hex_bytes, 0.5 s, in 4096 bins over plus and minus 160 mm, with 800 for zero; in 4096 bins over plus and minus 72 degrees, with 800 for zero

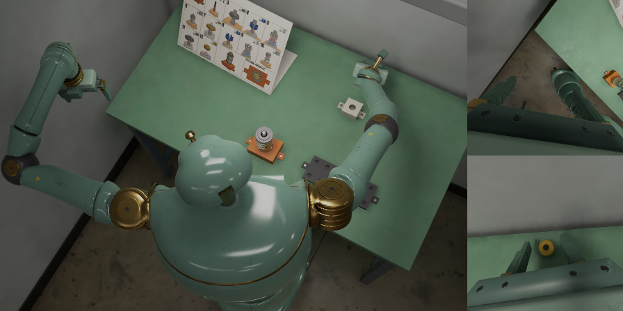R 348 1657 915, 26 71 66, 93 0 -36, 58. L -539 1298 657, 0 100 0, 100 0 0, 110. Base. Camera 2548, -9 94 34, 100 9 0

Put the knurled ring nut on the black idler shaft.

7497F78AC80080080079C800800800800800800000800800800
